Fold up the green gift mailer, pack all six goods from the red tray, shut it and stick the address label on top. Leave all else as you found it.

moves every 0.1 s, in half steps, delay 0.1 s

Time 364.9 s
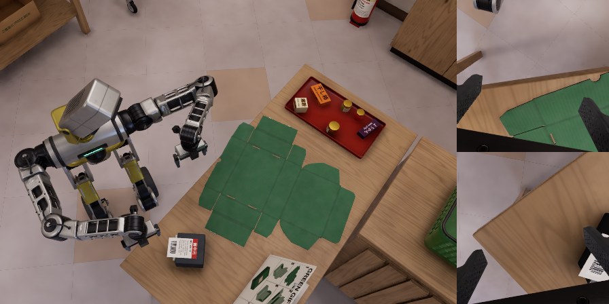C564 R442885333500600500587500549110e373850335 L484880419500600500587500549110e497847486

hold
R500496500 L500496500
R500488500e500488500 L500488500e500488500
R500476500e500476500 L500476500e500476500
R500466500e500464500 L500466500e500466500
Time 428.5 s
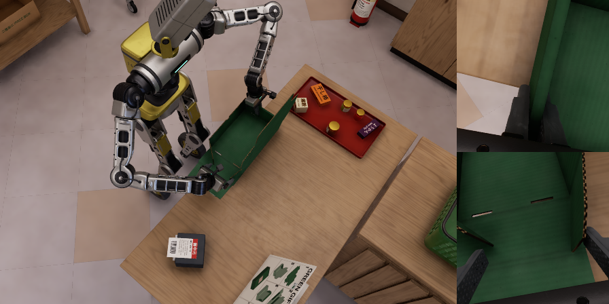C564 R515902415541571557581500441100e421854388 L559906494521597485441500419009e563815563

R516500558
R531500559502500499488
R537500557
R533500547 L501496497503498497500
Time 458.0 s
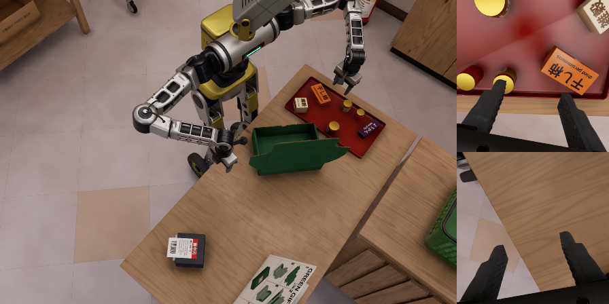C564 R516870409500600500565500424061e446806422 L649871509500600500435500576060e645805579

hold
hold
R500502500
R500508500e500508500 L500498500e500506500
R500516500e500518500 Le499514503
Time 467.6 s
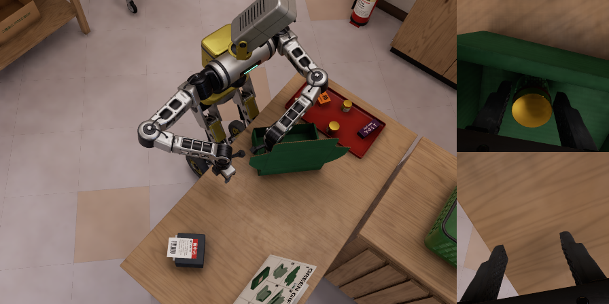C564 R516898409500600500565500424061e446834422 L568907434500600499486501599048e611833489

L510412505
L531408520
L554432539503500501506
L574464553503498501500e565468557
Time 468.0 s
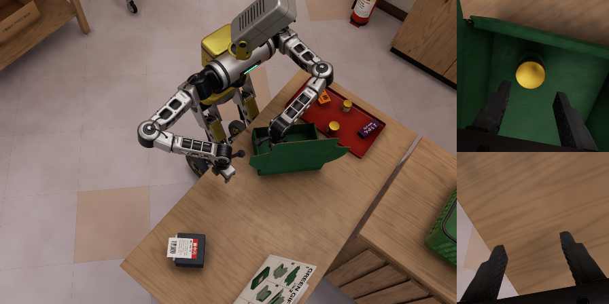C564 R516899409500600500565500424061e446834422 L572891437501600499486501599048e615826492

L581490561500498500504
L585500566500498500500
L589498569502498499505
L590498566
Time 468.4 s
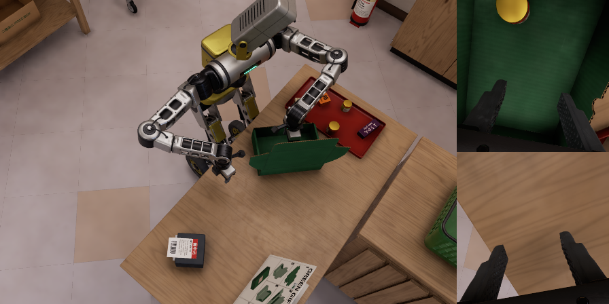C564 R516898409500600500565501424061e446834422 L590888450500600499485501599064e630821506

L587500565502498499505
L587500565
L587500565500498500500e540500592
L587500565
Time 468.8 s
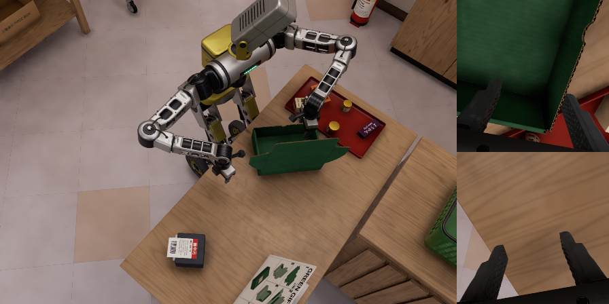C564 R516898409500600500565500424061e446834422 L609888465500600499484501599069e642821525

L586502563
L587506565502498499500
L590506566502498499504
L590502566502498499500
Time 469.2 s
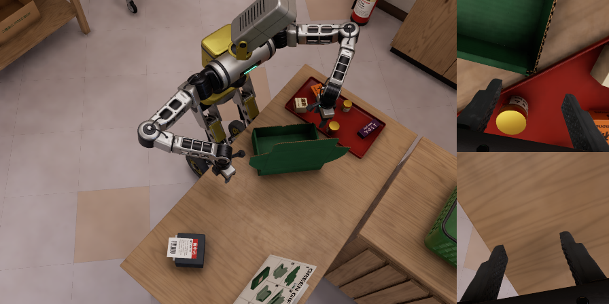C564 R516898409500600500565500424061e446834422 L628889479500600499482501598069e648823545

L588498563500498500497e500508579
L588498563
L588500563500498500500
L588504563
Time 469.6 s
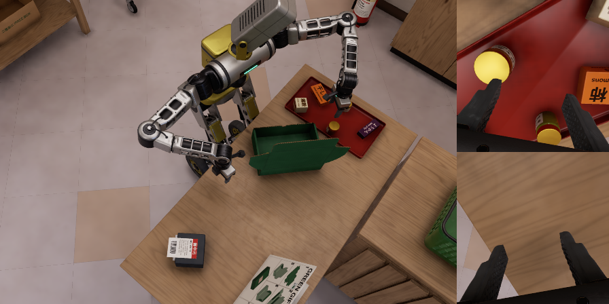C564 R516899409500600500565500424061e446834422 L647888493500600499481501598070e648826563

L583508560502498499500
L572528554
L558546546501498497500
L534536528
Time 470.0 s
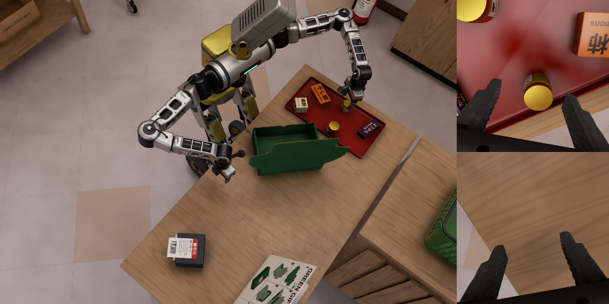C564 R516898409500600500565500424061e446834422 L663893505500600500480500598070e646831574

hold
L500498500
hold
L500502500
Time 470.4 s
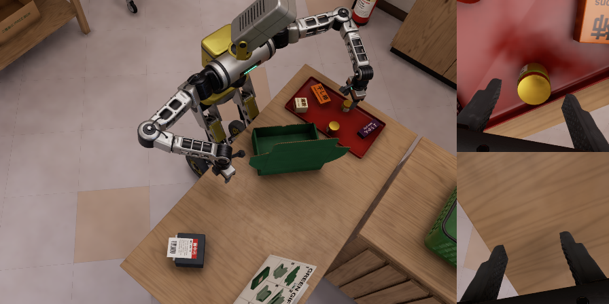C564 R516898409500600500565500424061e446834422 L666896508501600500480500598070e646832576

L501518502
L500536504e500500500
L500546506
L501542502
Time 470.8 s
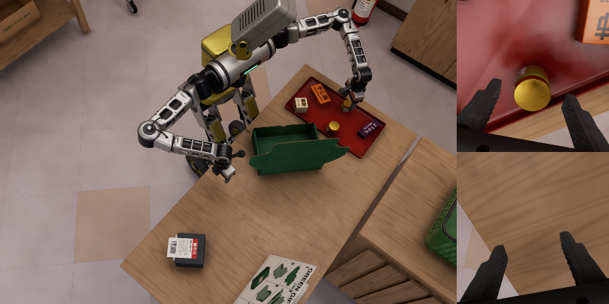C564 R516898409500600500565500424061e446834422 L666901508501600500480500598070e646833576

L501532502
L500520500
L500510500
hold
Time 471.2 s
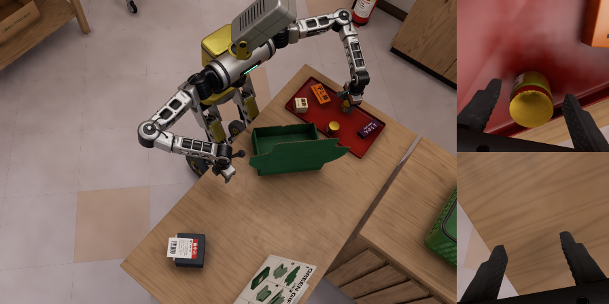C564 R516898409500600500565500424061e446834422 L666907508501600500480500598070e646834576

hold
L500498500500500500467
hold
L500500500
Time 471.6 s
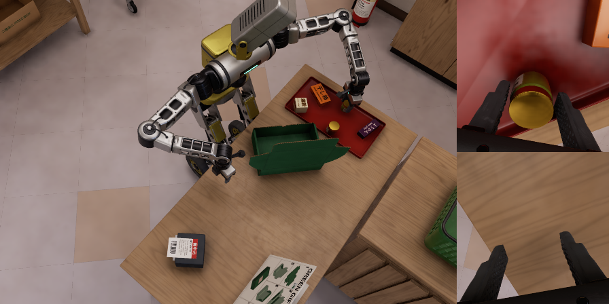C564 R516898409500600500565500424061e446834422 L666907508501600500480500598043e646834575

hold
L500496500
L497470499500500500493
L497440499
L498426501
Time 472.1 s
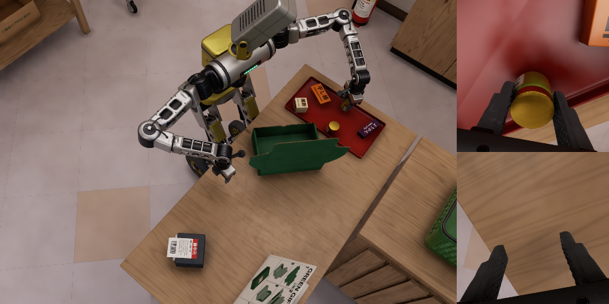C564 R516898409500600500565501424061e446834422 L666903508501600500480500598043e646834576

L501430504
L501458502
L500486500
hold
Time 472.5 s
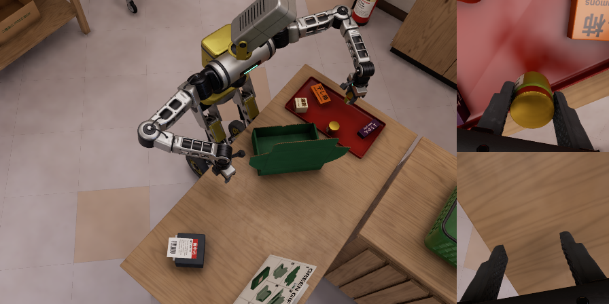C564 R516898409500600500565500424061e446834422 L666891509501600500480500598043e645831578

hold
L479466484
L457438465
L433448442500502500500e508470459
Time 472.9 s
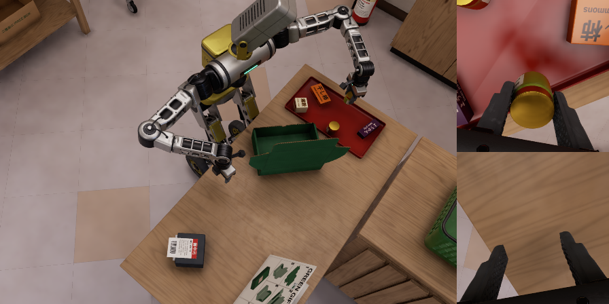C564 R516898409500600500565501424061e446834422 L663887507501600500480501598043e645831577

L419478428e511470438
L414496422501502502500e511476427
L415500419e508480420
L416504421498502501500e503482418
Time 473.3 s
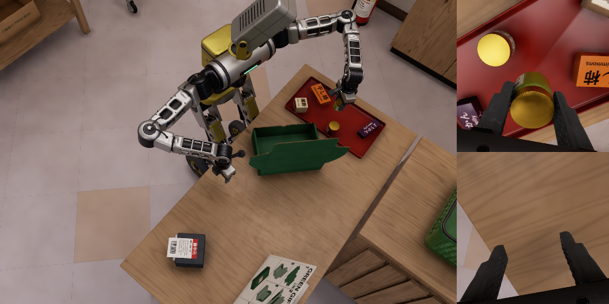C564 R516898409500600500565500424061e446834422 L646882491500600500481500598043e647825565

L415506423
L411506425500502500500
L409504424500504500500
L411500425
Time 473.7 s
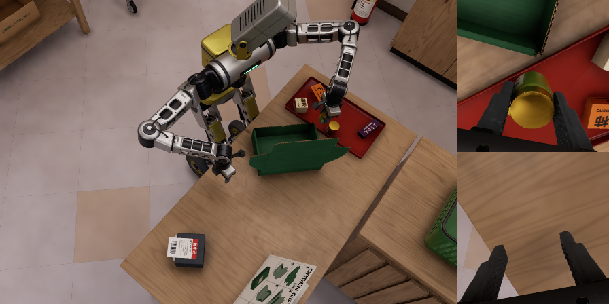C564 R516898409500600500565500424061e446834422 L628883474500600500482500598043e647821546

L416498427498502501500e472488410
L415496430e464486411
L415496430498502501500e457490411
L414496426e448494409
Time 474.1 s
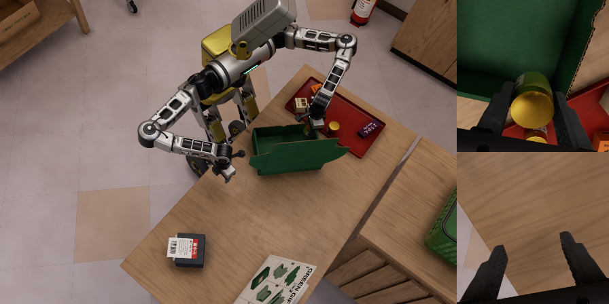C564 R516899409500600500565500424061e446834422 L609883459500600500484500599043e641819525

L415498423500502500500
L413502424
L414512432498502501500
L431546449498502501500
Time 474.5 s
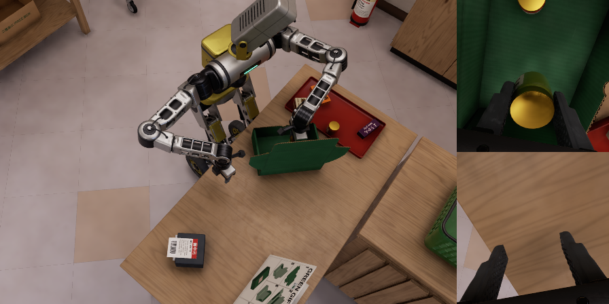C564 R516898409500600500565501424061e446834422 L590883442500600500485500599043e629819506

L455580466
L483592483
L500580496
L507560502
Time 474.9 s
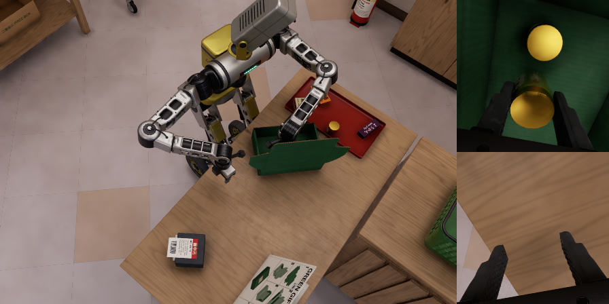C564 R516899409500600500565500424061e446834422 L582899436500600500486500599043e620827495

L505542502
L503522501
L500508500500502500514
L500502500500502500509
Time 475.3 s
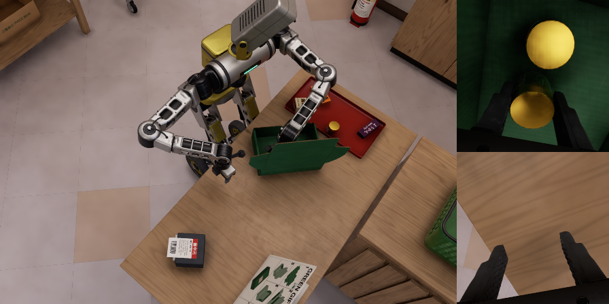C564 R516898409500600500565500424061e446834422 L583907436500600500486500599043e620832495

L500500500500500500500
hold
hold
hold
L503454501
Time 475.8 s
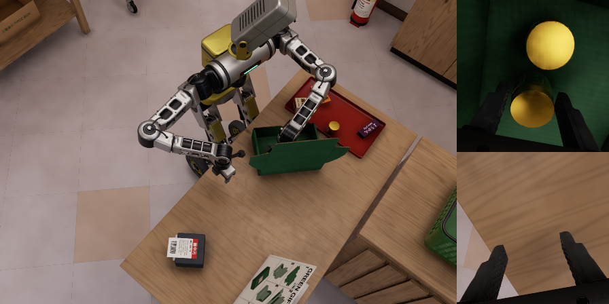C564 R516898409500600500565500424061e446834422 L583907436500600500486500599052e620833495

L510412503
L537406512500494500500e522444528
L568432525500488500504
L590462534500486500500
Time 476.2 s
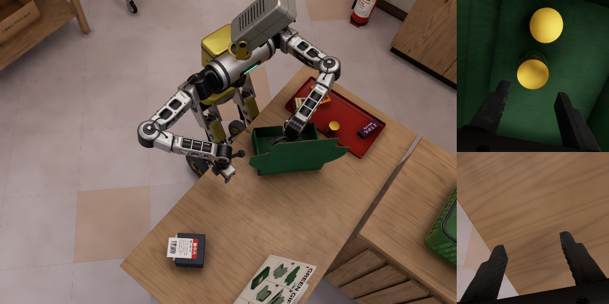C564 R516899409500600500565500424061e446834422 L588891438500600499483501599052e623825498

L597486540500486500500
L599498541502486499500
L601500540502486499505
L606498541500486500500
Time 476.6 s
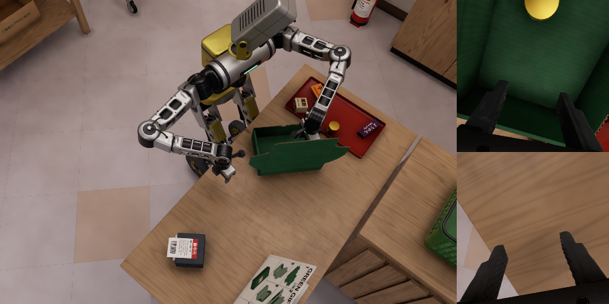C564 R516898409500600500565500424061e446834422 L609888447500600500473500596061e634822511

L609498539500484500500
L608502542500484500500e530500561
L604506543502486499500
L606504541502486499500
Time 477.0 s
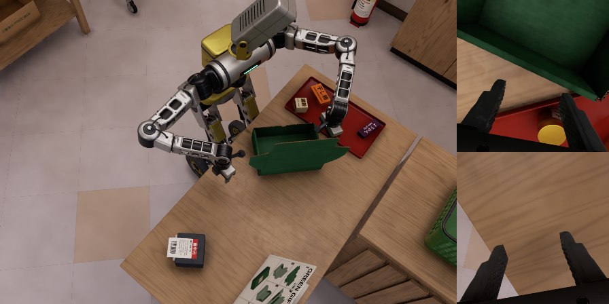C564 R516898409500600500565500424061e446834422 L632888456500600499462501593061e642823525

L607504538500486500505
L609502538500486500500
L607500538500484500497
L605500539499484498500
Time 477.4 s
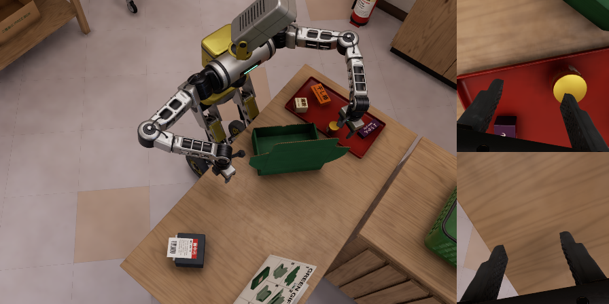C564 R516898409500600500565500424061e446834422 L655888464500600500453500588065e646825535

L604502542501486497500
L606502541502486499500
L602502538500486500500
L590522534499486498500
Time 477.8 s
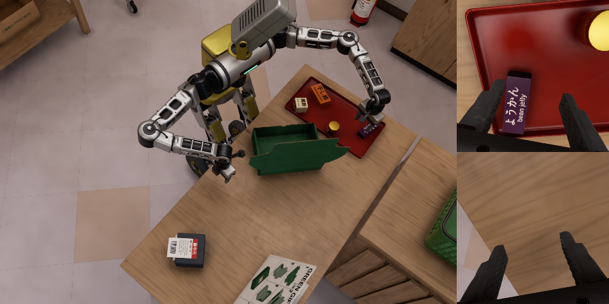C564 R516898409500600500565500424061e446834422 L678889473500600500443500582063e647828538

L573542530499486498500
L542534516
L514512503
hold
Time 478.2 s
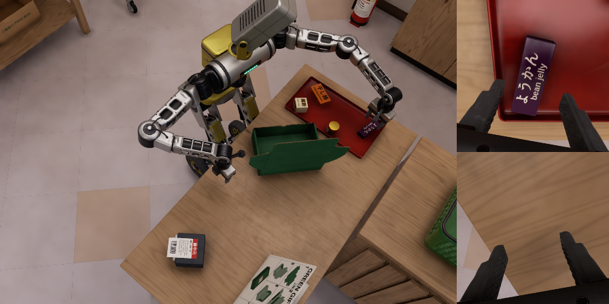C564 R516898409500600500565500424061e446834422 L690895478500600500437500578063e647833536

hold
L502530499
L503558501
L503572501
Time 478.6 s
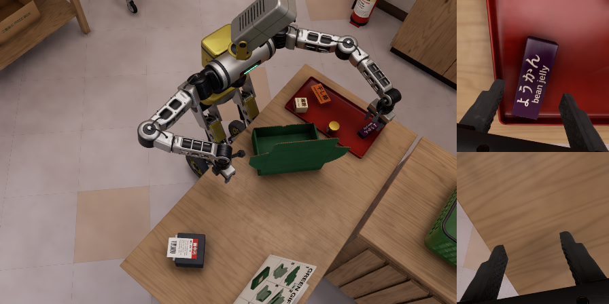C564 R516898409500600500565500424061e446834422 L690899478500600500437501578063e647834536

L500564500
L500546500
L500524500e500504494
L500510500
